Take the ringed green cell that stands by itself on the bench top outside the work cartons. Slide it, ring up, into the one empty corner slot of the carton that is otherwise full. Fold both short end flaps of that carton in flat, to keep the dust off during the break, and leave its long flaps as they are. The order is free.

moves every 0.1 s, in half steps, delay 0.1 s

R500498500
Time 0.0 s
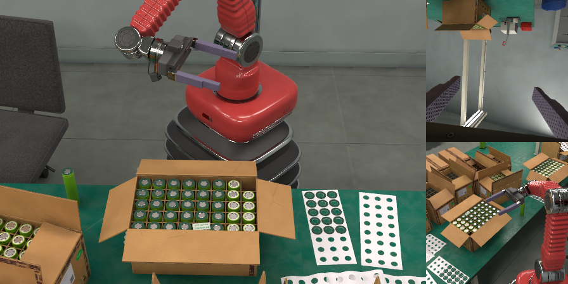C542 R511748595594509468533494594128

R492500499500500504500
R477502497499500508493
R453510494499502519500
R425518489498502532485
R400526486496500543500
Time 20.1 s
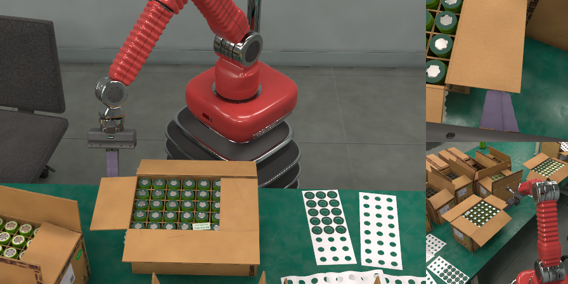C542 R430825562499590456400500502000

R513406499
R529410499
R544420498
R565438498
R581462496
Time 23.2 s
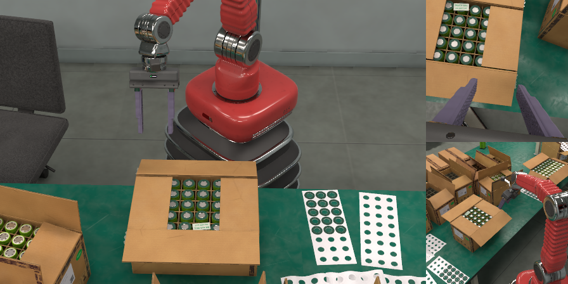C542 R462787578499593462400500502071

R500496500
hold
hold
hold
hold
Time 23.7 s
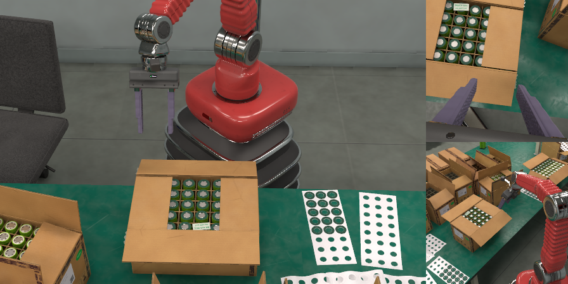C542 R462787578499593462400500502071

hold
hold
hold
hold
hold
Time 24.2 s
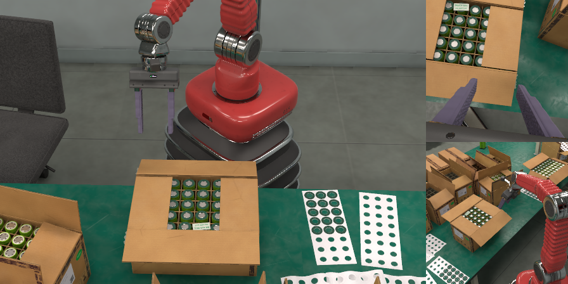C542 R462787578499593462400500502071

done
